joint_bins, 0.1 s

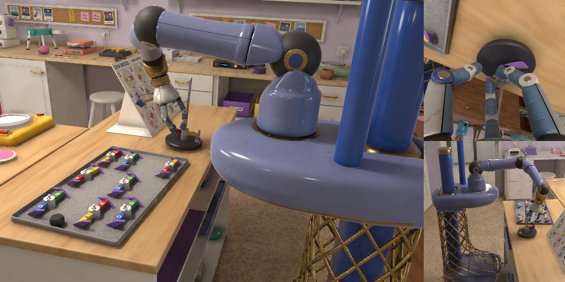R joints -1 80 -65 81 57 74 23, 428 -308 840, -32 0 -95, -4 -100 1, 26, tips 0 -30 147, 10 6 147, -21 3 150. Torso joints 591. Base. Camera 83 822 1270, 17 -91 -38, -98 -20 4

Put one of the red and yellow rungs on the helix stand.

133 129 128 125 131 134 149 42 128 128 128 128 128 128 128 128 128 128 128 128 128
